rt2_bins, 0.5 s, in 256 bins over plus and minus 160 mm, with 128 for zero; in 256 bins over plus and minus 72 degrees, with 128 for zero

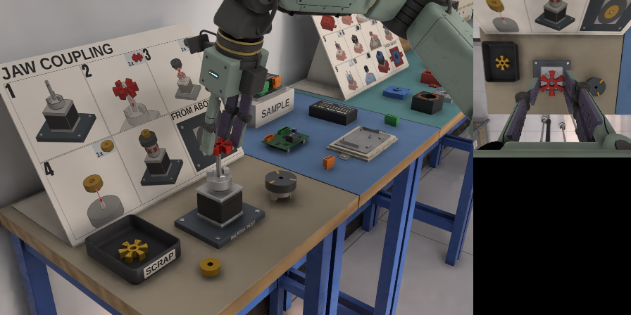R 562 278 1008, 24 8 -97, 34 -94 0, 40. Camera -57 602 1322, 78 -44 -45, -50 -87 -1

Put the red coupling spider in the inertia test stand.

0 128 128 103 128 128 129 192
